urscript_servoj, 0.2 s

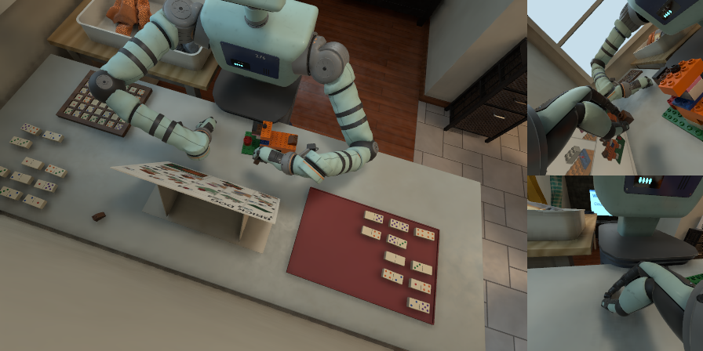R joints 94 44 -96 109 162 -105 -28, 295 -141 754, -35 -58 -73, -87 49 2, 5, tips 14 26 104, 13 50 106, 5 38 54. L joints 41 49 -9 121 134 -91 -9, 422 119 868, -10 -42 -90, 1 91 -42, 4, tips 15 -27 104, 15 -50 105, 6 -38 53. Torso joints 122. Base. Camera 777 199 1597, -39 -6 -92, -30 95 6
servoj([1.6471, 0.7757, -1.6829, 1.9029, 2.8279, -1.8270, -0.4965]) # right
rq_move(238) # right
set_thumb([0.014, 0.026, 0.104]) # right
set_index([0.013, 0.050, 0.106]) # right
set_middle([0.005, 0.038, 0.054]) # right
servoj([0.7149, 0.8590, -0.1502, 2.1038, 2.3420, -1.5936, -0.1608]) # left
rq_move(242) # left
set_thumb([0.015, -0.027, 0.104]) # left
set_index([0.015, -0.050, 0.105]) # left
set_middle([0.006, -0.038, 0.053]) # left
set_torso([0.122])
set_base([0.000, 0.000, 0.0000])

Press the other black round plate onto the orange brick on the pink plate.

servoj([1.6443, 0.7750, -1.6833, 1.9004, 2.8249, -1.8267, -0.4983]) # right
rq_move(255) # right
set_thumb([0.013, 0.032, 0.103]) # right
set_index([0.014, 0.043, 0.103]) # right
rq_move(255) # left
set_thumb([0.017, -0.042, 0.099]) # left
set_index([0.016, -0.034, 0.099]) # left
set_base([0.000, 0.000, -0.0001])
